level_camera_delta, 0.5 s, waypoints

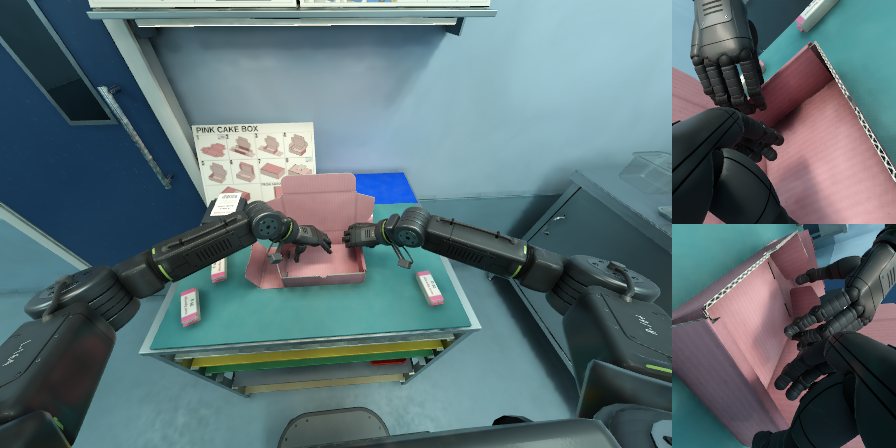R 67 514 408, -2 87 49, -100 -3 0, 37, tips 13 14 105, 17 64 105, 3 63 105, -11 64 102, -23 66 92. L -65 520 377, 0 100 9, -95 2 -31, 80, tips 16 7 103, 18 -89 104, 3 -82 107, -11 -90 102, -23 -87 86. Base. Head -5 46. Camera 1451, 0 72 69, 100 0 0

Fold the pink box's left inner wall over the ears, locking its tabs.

R477438489463507499528t500484500i500516500m500516500r500516500l500513498 L384430480499504485501t497500501i500503501m500496498r500503500l500501501 B500500500 E499500
